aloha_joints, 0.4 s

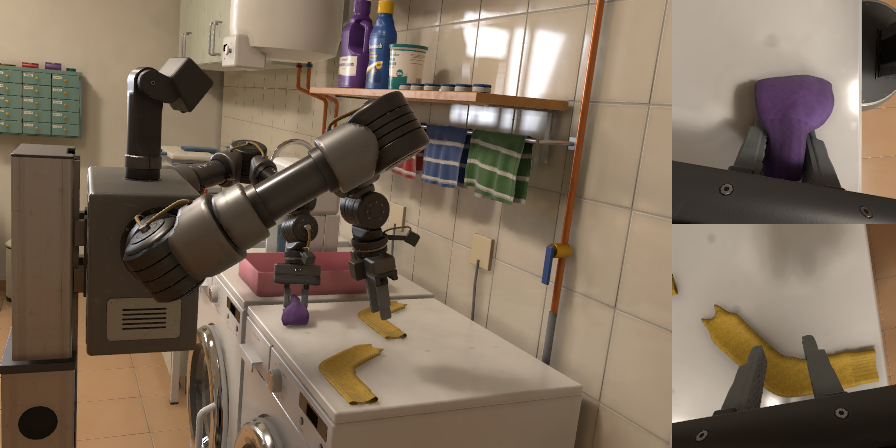R joints 127 16 -114 117 -65 11 8, 500 -116 982, 26 0 -97, 2 -100 0, 36. L joints 107 42 -113 124 -57 12 -112, 428 198 866, -8 -30 -95, -97 24 0, 28. Torso joints 637. Base. Camera -50 -1242 1375, 36 92 -18, 93 -35 8
[1.872, 0.740, -1.965, 2.166, -1.003, 0.204, -1.953, 0.25, 2.214, 0.272, -1.984, 2.043, -1.134, 0.192, 0.146, 0.32, 0.637, 0.000, 0.000, 0.000]

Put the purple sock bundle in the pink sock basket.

[1.883, 0.744, -1.959, 2.166, -1.009, 0.215, -1.938, 0.21, 2.215, 0.272, -1.984, 2.043, -1.134, 0.192, 0.147, 0.32, 0.637, 0.000, 0.000, 0.000]
